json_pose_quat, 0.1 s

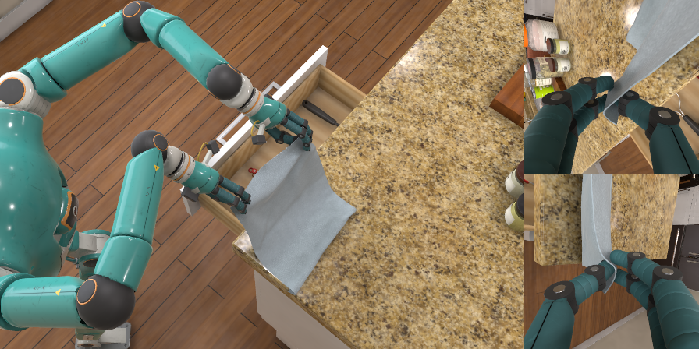R 563 -75 412, 68 -25 -69, 59 -38 71, 0, tips 0 -4 147, 12 6 147, -12 6 148. L 713 68 395, 69 -30 -65, -64 15 -75, 0, tips 0 5 147, 12 -6 148, -12 -4 148. Camera 581 -570 1591, 3 43 -90, 100 -8 -1
{"right": {"position": [0.563, -0.075, 0.412], "rotation": [0.304, 0.793, 0.466, 0.249], "gripper": 0.000, "thumb": [0.000, -0.004, 0.147], "index": [0.012, 0.006, 0.147], "middle": [-0.012, 0.006, 0.148]}, "left": {"position": [0.713, 0.068, 0.395], "rotation": [0.206, -0.543, 0.730, -0.361], "gripper": 0.000, "thumb": [0.000, 0.005, 0.147], "index": [0.012, -0.006, 0.148], "middle": [-0.012, -0.004, 0.148]}}

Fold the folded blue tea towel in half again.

{"right": {"position": [0.550, -0.061, 0.394], "rotation": [0.311, 0.825, 0.407, 0.240], "thumb": [0.000, 0.009, 0.141], "index": [0.012, -0.004, 0.143], "middle": [-0.012, -0.006, 0.143]}, "left": {"position": [0.700, 0.082, 0.377], "rotation": [0.176, -0.551, 0.722, -0.379], "thumb": [0.000, -0.021, 0.131], "index": [0.012, 0.014, 0.137], "middle": [-0.012, 0.017, 0.137]}}
